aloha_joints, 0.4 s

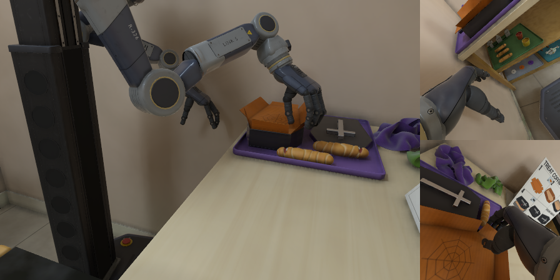R joints -27 33 -19 77 -26 -92 63, 522 17 876, 3 -2 -100, 91 -41 4, 35, tips 15 23 124, 21 73 125, 4 73 125, -12 72 121, -27 75 110. L joints 0 -54 19 119 40 -35 -39, 209 260 762, 0 0 -100, -100 9 0, 96, tips 15 12 123, 21 -106 124, 4 -106 125, -13 -107 122, -28 -104 102. Torso joints 609. Base. Camera 423 -705 1102, -16 91 -38, 98 18 2
[0.005, -0.948, 0.325, 2.076, 0.705, -0.606, -0.676, 1.00, 0.015, 0.012, 0.123, 0.021, -0.106, 0.124, 0.004, -0.106, 0.125, -0.013, -0.107, 0.122, -0.028, -0.104, 0.102, -0.468, 0.568, -0.323, 1.349, -0.456, -1.608, 1.103, 0.36, 0.015, 0.023, 0.124, 0.021, 0.073, 0.125, 0.004, 0.073, 0.125, -0.012, 0.072, 0.121, -0.027, 0.075, 0.110, 0.609, 0.000, 0.000, 0.000]

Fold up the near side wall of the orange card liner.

[0.004, -0.948, 0.325, 2.076, 0.705, -0.606, -0.676, 1.00, 0.015, 0.012, 0.123, 0.021, -0.106, 0.124, 0.004, -0.106, 0.125, -0.013, -0.107, 0.122, -0.028, -0.104, 0.102, -0.470, 0.572, -0.323, 1.355, -0.456, -1.618, 1.099, 0.39, 0.015, 0.021, 0.124, 0.021, 0.073, 0.125, 0.004, 0.073, 0.125, -0.012, 0.074, 0.121, -0.027, 0.075, 0.110, 0.609, 0.000, 0.000, 0.000]
